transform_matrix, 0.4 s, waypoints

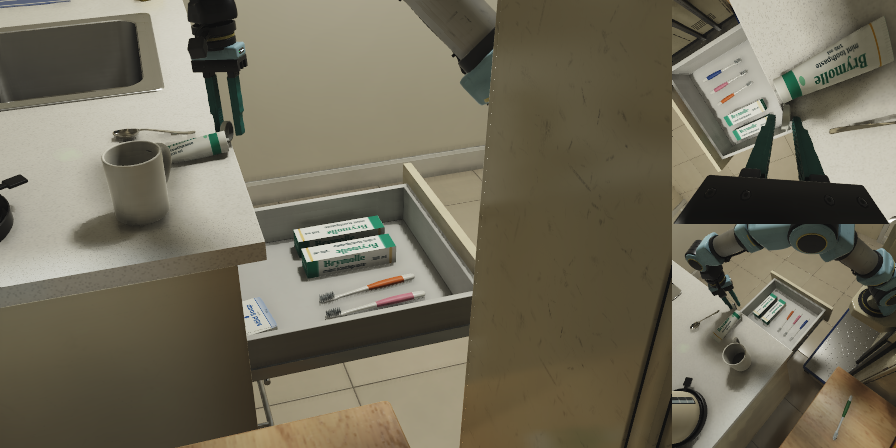R 527 -591 312, -3 13 -99, 86 -50 -9, 24. Camera 634 550 837, -20 -82 -54, -96 26 -3
matrix: 0.510 0.860 -0.026 0.527 0.855 -0.503 0.127 -0.591 0.096 -0.087 -0.992 0.312; gripper: 0.024

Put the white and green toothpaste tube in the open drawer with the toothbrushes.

matrix: 0.510 0.860 -0.025 0.527 0.856 -0.504 0.117 -0.591 0.088 -0.081 -0.993 0.311; gripper: 0.000
